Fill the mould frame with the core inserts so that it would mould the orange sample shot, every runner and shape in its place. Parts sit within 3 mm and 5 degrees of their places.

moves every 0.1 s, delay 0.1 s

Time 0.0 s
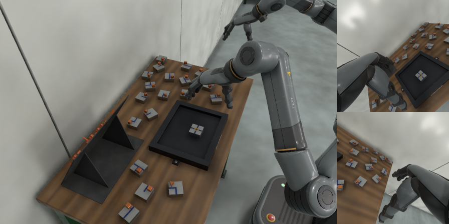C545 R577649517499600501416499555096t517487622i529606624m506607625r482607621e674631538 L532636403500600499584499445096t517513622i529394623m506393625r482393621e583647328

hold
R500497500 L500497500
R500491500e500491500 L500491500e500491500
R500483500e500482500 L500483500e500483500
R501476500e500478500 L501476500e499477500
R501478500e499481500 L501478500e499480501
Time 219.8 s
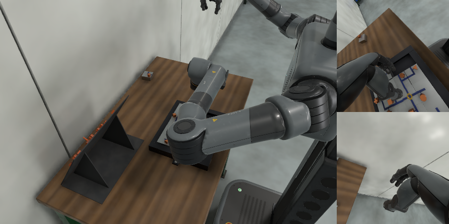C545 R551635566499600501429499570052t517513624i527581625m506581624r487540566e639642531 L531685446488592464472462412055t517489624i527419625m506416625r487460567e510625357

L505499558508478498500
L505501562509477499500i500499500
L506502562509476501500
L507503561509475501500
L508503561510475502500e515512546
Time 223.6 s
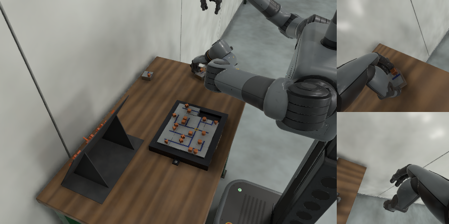C545 R551635566499600501429499571052t517513624i527581625m506581624r487540566e639642531 L541703526500600499571499430041t516482623i526424624m506424624r487460564e540631423

Lr500500497
hold
L500498500m500521493r500500497
L500495500
L500487502
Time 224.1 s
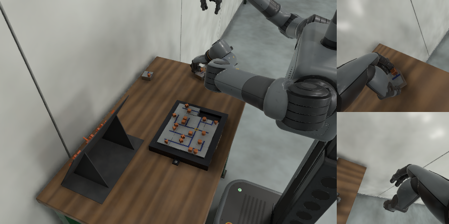C545 R551635566499600501429499571052t517513624i527581625m506581624r487540566e639642531 L541703526500600499571499430041t516482623i526424625m506424624r487460560e540630423

L499476505500503500500t505460486i498522494r500499498e496481503
L496465511500509500500e495470504
L492457517500517501500e495471503
L491463519500525500500r500499498e497475504
L489473517500532500500e497479500
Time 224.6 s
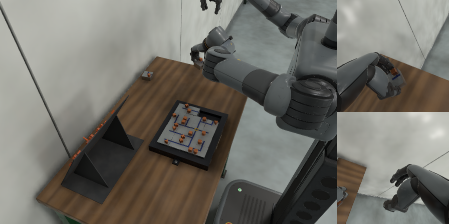C545 R551635566499600501429499571052t517513624i527581625m506581624r487540566e639642531 L538686533500600499552499415041t516482624i526424625m506424624r487458558e538618424

L490483506500536500500e491488495
L494490492501537500500e481496487
L497496477501537499500e473500478
L500499467500537499500e472504474
L501502458500538500500e472508471
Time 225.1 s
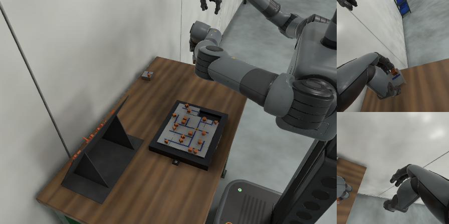C545 R551635566499600501429499571052t517513624i527581625m506581624r487540566e639642531 L535682528499600499488499401041t516482624i526425625m506424624r486458556e528616416

L502503452500539500500e473510466
L504503447499538499500e477517465
L505502443499538499500e480518465
L506501440499538499500t506460485r500499500e483512466
L507501438498538499500
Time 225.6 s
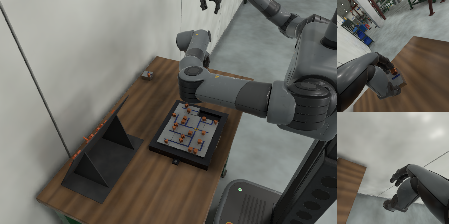C545 R551635566499600501429499571052t517513624i527581625m506581624r487540566e639642531 L536683500498600501426499433041t516482624i526425625m506424624r486458556e516623398

L508501436498538499500
L507502435498538500500
L506502436498538500500e492501474
L506502437498538499500e493498477
L506501440498538499500e494497478
